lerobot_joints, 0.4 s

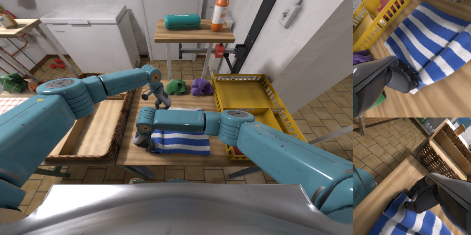R joints 60 -7 -89 79 54 -71 -2, 325 132 20, -1 -34 -94, 4 94 -34, 18, tips 15 31 124, 21 64 125, 4 64 125. L joints 77 14 -92 61 85 -68 -44, 524 98 45, 0 44 -90, 0 90 44, 1, tips 16 -39 124, 22 -57 125, 5 -54 124. Torso joints 339. Base. Head 0 57. Camera 127 0 581, 54 0 -84, 0 -100 0
{"right_j1.pos": 59.7, "right_j2.pos": -6.8, "right_j3.pos": -89.0, "right_j4.pos": 78.9, "right_j5.pos": 54.2, "right_j6.pos": -71.1, "right_j7.pos": -1.7, "right_grip.pos": 18, "right_thumb_x.pos": 15.3, "right_thumb_y.pos": 31.4, "right_thumb_z.pos": 124.1, "right_index_x.pos": 21.2, "right_index_y.pos": 64.2, "right_index_z.pos": 125.1, "right_middle_x.pos": 4.2, "right_middle_y.pos": 63.6, "right_middle_z.pos": 125.2, "left_j1.pos": 77.2, "left_j2.pos": 14.4, "left_j3.pos": -91.9, "left_j4.pos": 60.6, "left_j5.pos": 85.2, "left_j6.pos": -67.6, "left_j7.pos": -44.5, "left_grip.pos": 1, "left_thumb_x.pos": 16.3, "left_thumb_y.pos": -39.2, "left_thumb_z.pos": 123.7, "left_index_x.pos": 21.6, "left_index_y.pos": -57.0, "left_index_z.pos": 125.5, "left_middle_x.pos": 4.6, "left_middle_y.pos": -53.8, "left_middle_z.pos": 123.8, "t1.pos": 338.6, "forward.pos": 0.0, "left.pos": 0.0, "turn_left.pos": 0.0, "pan.pos": 0.0, "tilt.pos": 57.3}

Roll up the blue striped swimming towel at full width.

{"right_j1.pos": 58.1, "right_j2.pos": -0.1, "right_j3.pos": -88.0, "right_j4.pos": 86.7, "right_j5.pos": 52.6, "right_j6.pos": -64.4, "right_j7.pos": -1.3, "right_grip.pos": 9, "right_thumb_x.pos": 15.4, "right_thumb_y.pos": 35.0, "right_thumb_z.pos": 124.1, "right_index_x.pos": 21.2, "right_index_y.pos": 58.3, "right_index_z.pos": 125.1, "right_middle_x.pos": 4.2, "right_middle_y.pos": 58.6, "right_middle_z.pos": 125.2, "left_j1.pos": 77.2, "left_j2.pos": 14.4, "left_j3.pos": -91.9, "left_j4.pos": 60.6, "left_j5.pos": 85.2, "left_j6.pos": -67.5, "left_j7.pos": -44.5, "left_grip.pos": 0, "left_thumb_x.pos": 17.3, "left_thumb_y.pos": -55.4, "left_thumb_z.pos": 117.5, "left_index_x.pos": 20.4, "left_index_y.pos": -44.3, "left_index_z.pos": 120.5, "left_middle_x.pos": 4.7, "left_middle_y.pos": -51.2, "left_middle_z.pos": 122.6, "t1.pos": 338.6, "forward.pos": 0.0, "left.pos": -0.1, "turn_left.pos": 0.0, "pan.pos": 0.1, "tilt.pos": 57.3}
